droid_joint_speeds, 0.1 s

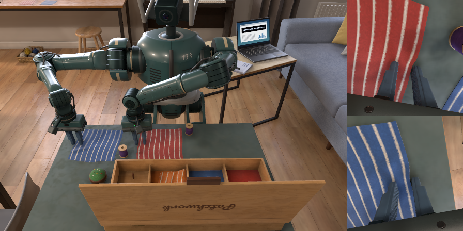R joints 119 99 -123 130 -93 87 -144, 294 -383 13, 1 6 -100, -7 -100 -6, 22. L joints 109 -14 -110 94 -71 68 -79, 297 -127 13, 0 5 -100, 0 -100 -5, 22. Torso joints 255. Base. Camera 1060 -9 746, -79 1 -62, 2 100 0

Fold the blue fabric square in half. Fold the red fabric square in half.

[-0.03, -0.08, -0.01, 0.06, 0.00, -0.06, 0.13, 0.87, 0.01, 0.09, -0.02, 0.13, -0.04, -0.04, 0.04, 0.86, 0.000, 0.000, 0.000, 0.00]
